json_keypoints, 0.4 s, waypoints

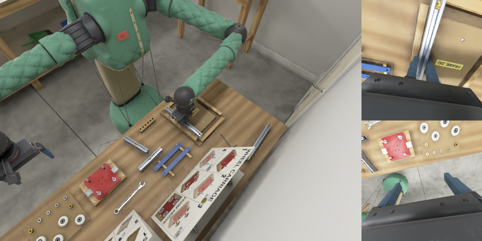R 522 -718 277, 0 0 -100, 0 -100 0, 110. L 686 -147 50, 0 1 -100, 1 100 1, 20. Base. Camera 1018 -549 974, -32 37 -87, 74 67 2
{"right": {"points": [522.1, -718.5, 396.9, 521.9, -653.4, 277.0, 521.9, -783.4, 276.8]}, "left": {"points": [685.2, -147.4, 170.3, 685.7, -126.9, 50.4, 685.4, -166.7, 50.2]}, "base": [0.0, 0.0, 0.000]}

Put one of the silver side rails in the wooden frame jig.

{"right": {"points": [522.1, -718.5, 396.7, 522.1, -653.5, 276.8, 522.0, -783.5, 276.7]}, "left": {"points": [684.1, -148.3, 165.1, 684.5, -132.4, 45.2, 684.3, -163.9, 45.1]}, "base": [0.0, -0.2, 0.000]}
